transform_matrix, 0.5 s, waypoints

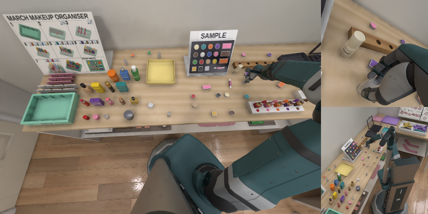R 625 206 40, 0 0 -100, 95 32 0, 18, tips 15 31 125, 21 65 125, 4 64 125. Base. Head 52 69. Camera -25 217 606, 23 28 -93, 78 -62 0
matrix: -0.317 0.948 -0.001 0.625 0.948 0.317 0.001 0.206 0.001 -0.001 -1.000 0.040; gripper: 0.018; thumb: 0.015 0.031 0.125; index: 0.021 0.065 0.125; middle: 0.004 0.064 0.125
base: 0.000 0.000 0.000
head: 0.900 1.200

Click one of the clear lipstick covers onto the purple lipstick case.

matrix: -0.308 0.951 0.000 0.624 0.951 0.308 0.001 0.207 0.001 0.001 -1.000 0.040; gripper: 0.001; thumb: 0.017 0.050 0.118; index: 0.020 0.053 0.122; middle: 0.004 0.058 0.123
